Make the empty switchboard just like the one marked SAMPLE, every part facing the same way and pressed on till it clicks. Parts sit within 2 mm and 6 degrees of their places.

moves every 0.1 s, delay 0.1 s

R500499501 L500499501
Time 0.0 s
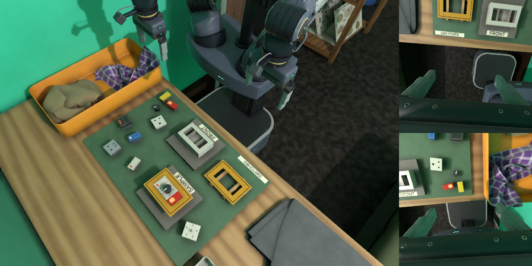C557 R461655433500600500433500574110e471589511 L545648378500600500433500574110e592586441

B503504500
B512513501
B522524501
B531533502
B534537502
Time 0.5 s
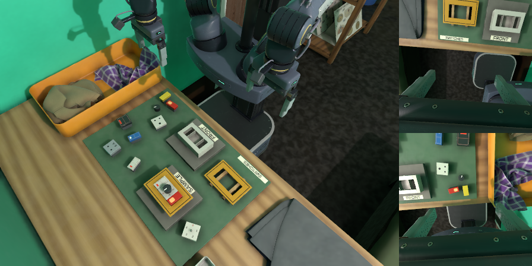C557 R461655421500600500433500574110e471589498 L545648366500600500433500574110e592586428

R501500500 B533536502
B527530502
B519520501
B508508500
hold
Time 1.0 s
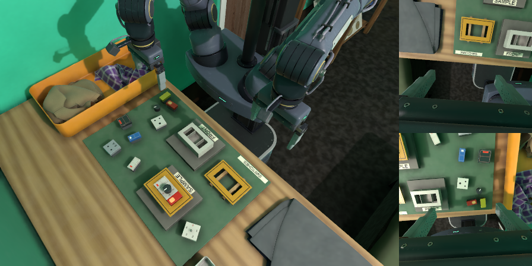C557 R461655401500600501432500574110e471589480 L546648347500600501432500574110e592586411

hold
hold
hold
hold
hold
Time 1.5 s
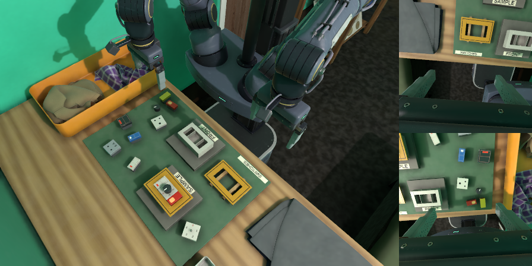C557 R461655402500600500432500574110e471589479 L546648347500600500433500574110e592586411

R500499503 L499500501500500500460
R497500511 L493503495500502500460
R494500522 L486508489500505500460
R491500537 L477513482500509500500
R490499547 L471517477499513500500
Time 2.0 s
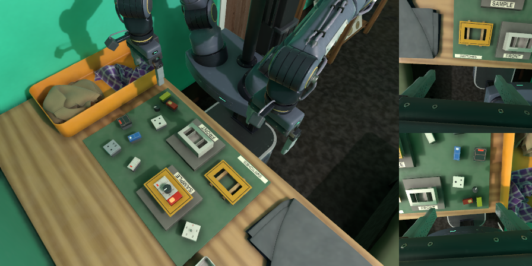C557 R459655411500600500432500574110e471587488 L540652342500600501438499579101e587586404

R487498551 L468520474499515500460
R485498553 L466523471499517501471
R485499553 L465523468500519501500
R486499552 L465521467500520500500
R486499552 L466521466499520500500
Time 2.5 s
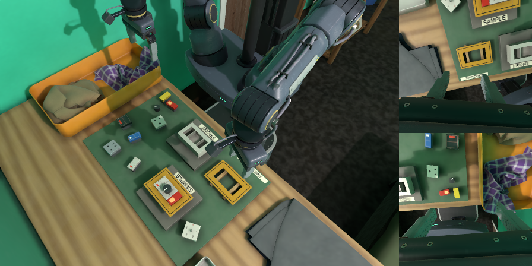C557 R451655439500600500432500574110e476585512 L521664326501600501467499594057e571592384

R485498553 L467521466499520501500
R486497554 L466520467499520501500
R487498553 L466520469499520500500
R487498551 L468523470499520500500
R486497549 L470528472499519501500
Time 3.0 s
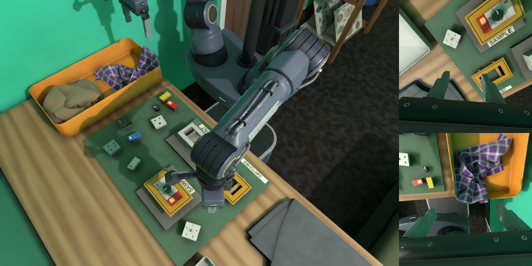C557 R443654466500600500432500574110e487587531 L503676308501600501504499600057e553608367

R486497550 L475535476499517501500
R488498547 L482538483499515500500
R490499539 L488538491499512500500
R493500528 L493535496499509501500
R497500514 L497526499
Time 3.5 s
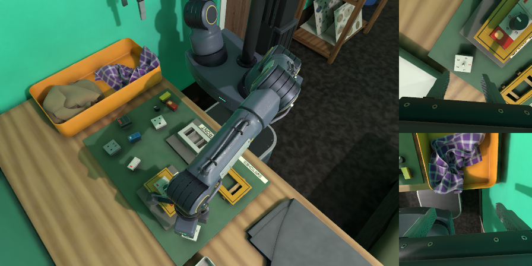C557 R437654488500600500432500574110e497590539 L494695300500600500529500596057e544623359

L500518499
R500499501 L501508500500500500500
L501502500
hold
hold
hold
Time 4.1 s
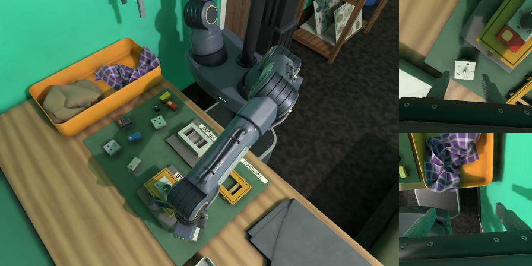C557 R437653489500600500432500574110e497590540 L493700300500600500530500595057e543625357

hold
L501498501
hold
hold
L501499501
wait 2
L501508500
L501516500
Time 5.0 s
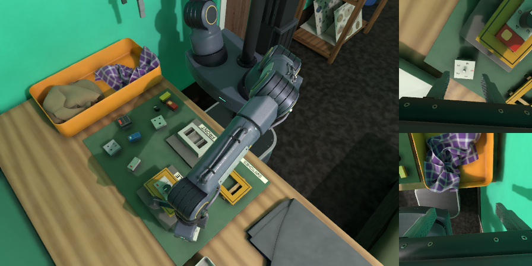C557 R437653489500600500432500574110e497590539 L494701300500600500530500595057e544625357

L501521499
L500519498
L500515500
L500510501499501500500
L501505501
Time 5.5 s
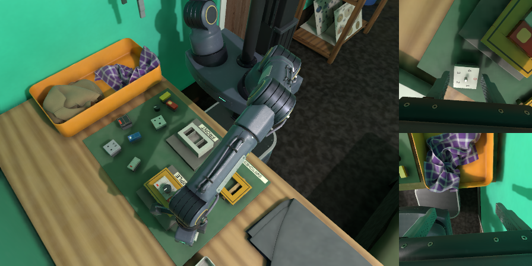C557 R437653489500600500432500574110e497590539 L494711299500600500530500595057e543628356

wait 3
L500499501500500500460
L500499501500500500460
L500499501500500500460
hold
L501499501500500500460
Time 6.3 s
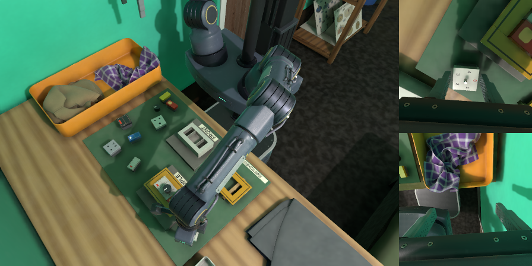C557 R437653489500600500432500574110e497590539 L494711299500600500531500595044e543629356

L501499501500500500490
L501499500500500500490
L501499500500500500490
hold
hold
L500499501
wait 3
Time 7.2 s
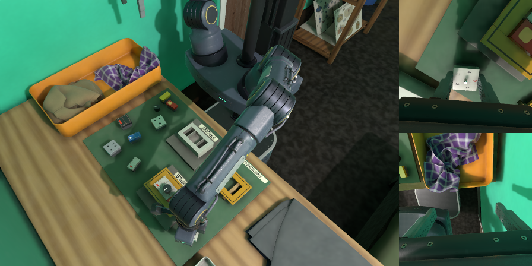C557 R437653489500600500432500574110e497590539 L494711299501600500531500595043e543629356

L501488500
L501475500500499500500
L501461501500493501500
L501454503500486500500
L502455511500478500500
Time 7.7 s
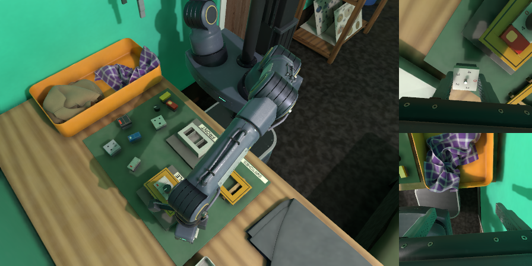C557 R437653489500600500432500574110e497590539 L494696299500600500521500598043e544623358

L502463521500472500500
L502478530500469500500
L500491537501469500500
L500498539501469500500
L501500536500469500500
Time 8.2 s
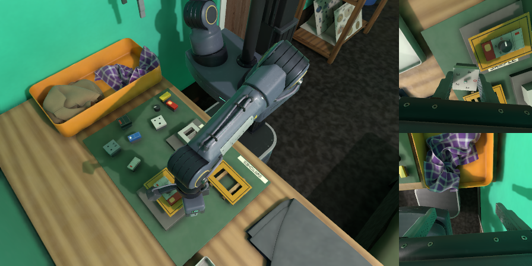C557 R437654489500600500432500574110e497590539 L494686315500600500466500594043e548608369

L501500534500469500500
L502500533501469500500
L503500533501470500500
L504500534500469500500
L502500533500469500500
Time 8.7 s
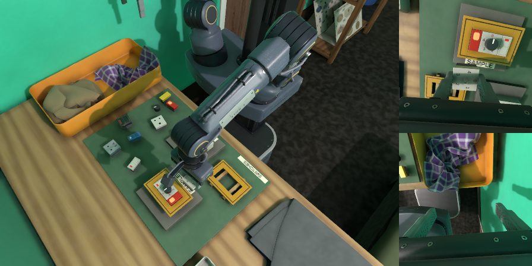C557 R437654489500600500432500574110e497590539 L495687334500600500419500559043e551598380

L501500533500470500500
L501499533500469500500e506490515
L503498533500469500500
L503498533501470500500
L502498535501469500500
